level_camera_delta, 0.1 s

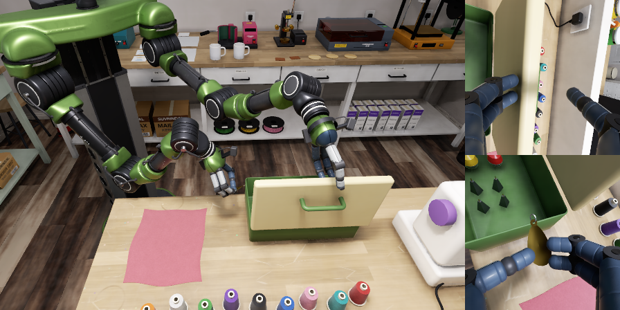R 6 635 573, 51 76 -41, -26 -32 -91, 13, tips 0 -17 128, 12 13 130, -12 14 130. L 240 469 465, 29 82 -50, 4 -53 -85, 60, tips 0 39 146, 12 -37 147, -12 -39 146. Camera 775, 0 65 76, 100 0 0

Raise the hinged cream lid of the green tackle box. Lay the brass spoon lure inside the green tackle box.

R500500500500500500497t500502499i500498499m500498499 L499501494500500500498t500500499i500500500m500505500
